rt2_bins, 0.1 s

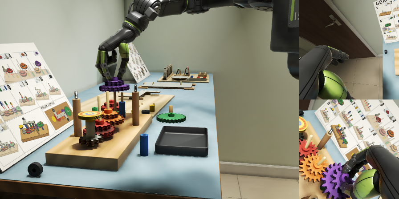R 441 -376 994, 0 0 -100, 100 -6 0, 14, tips 15 32 124, 25 61 126, 6 61 124, -9 40 59, -21 40 53. L 424 -45 1273, 0 0 -100, -100 0 0, 96, tips 15 12 123, 21 -106 124, 4 -106 125, -13 -107 122, -28 -104 102. Base. Camera 665 493 1108, -35 -91 -20, -93 36 0

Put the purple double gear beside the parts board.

0 129 121 135 128 128 120 255 128 128 128 128 128 128 128 128 128 128 128 128 128 128 128 128 128 128 128 128 128 0 128 128 128 128 128 128 128 128 128 128 128 128 128 128 128 128 128 128
